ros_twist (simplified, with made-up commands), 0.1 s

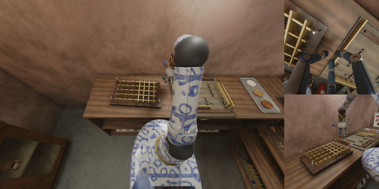R 528 -58 115, -1 0 -100, -2 -100 0, 20, tips 0 -18 146, 16 9 146, -16 9 146. Base. Head 0 57. Camera 10 151 728, 54 0 -84, 0 -100 0

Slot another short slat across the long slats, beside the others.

twist: {linear: {x: 0.013, y: -0.118, z: -0.091}, angular: {x: 0.00, y: 0.00, z: 0.00}}
gripper: {position: 0.020}
thumb: {thumb_x: 0.000, thumb_y: 0.000, thumb_z: 0.000}
index: {index_x: 0.000, index_y: 0.000, index_z: 0.000}
middle: {middle_x: 0.000, middle_y: 0.000, middle_z: 0.000}
cmd_vel: {linear: {x: 0.000, y: 0.000}, angular: {z: 0.00}}
head: {pan: 0.00, tilt: 0.00}
